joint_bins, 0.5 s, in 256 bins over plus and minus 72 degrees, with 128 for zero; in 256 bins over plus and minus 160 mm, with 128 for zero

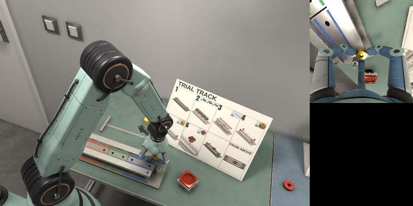R joints 34 26 125 8 25 14, 321 -221 56, 0 1 -100, 58 -82 -1, 29, tips 0 -23 133, 20 11 133, -19 11 133. Torso joints 312. Base. Camera -270 -376 1011, 67 20 -71, 34 -94 6

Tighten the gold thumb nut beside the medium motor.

127 128 128 127 128 98 53 128 128 128 128 128 128 128 128 128 128 128 128 128
